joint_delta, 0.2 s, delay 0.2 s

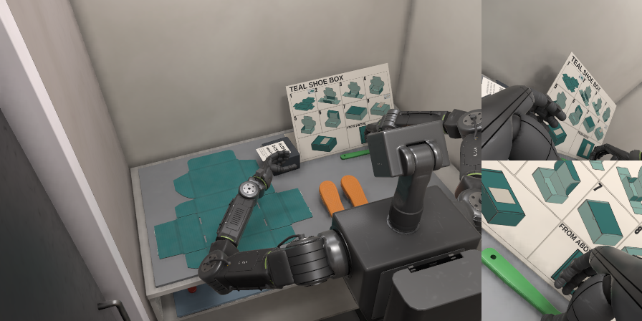R joints 98 41 -123 75 71 -34 51, 671 -279 80, 4 0 -100, 100 0 4, 32, tips 13 17 105, 17 61 105, 4 61 106, -10 62 102, -23 64 92. L joints 37 43 -46 94 132 -18 13, 582 76 184, 0 -100 0, -100 0 0, 54, tips 13 -6 104, 18 -72 105, 3 -72 105, -11 -73 102, -23 -74 91. Torso joints 730. Base. Camera -482 440 1203, 73 -13 -67, -26 -96 -9

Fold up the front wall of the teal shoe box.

R564533487602474450553501t500500500l500499500 L502501498500500501502499t500500500i500499500m500500500r500499500l500500501 T499 B500500500
